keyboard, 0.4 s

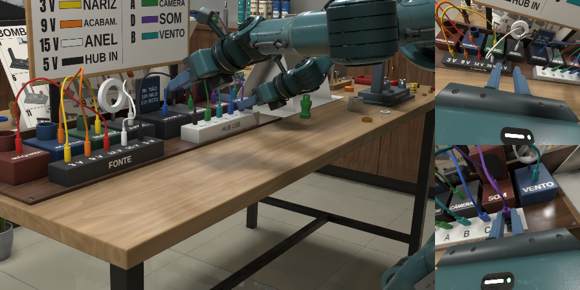R 82 322 1524, -70 49 52, 59 0 81, 16. L -67 201 1144, -67 50 55, 64 1 77, 26. Base. Camera 385, 1 27 96, 100 -3 0

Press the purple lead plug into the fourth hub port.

R> a1 r14 x16
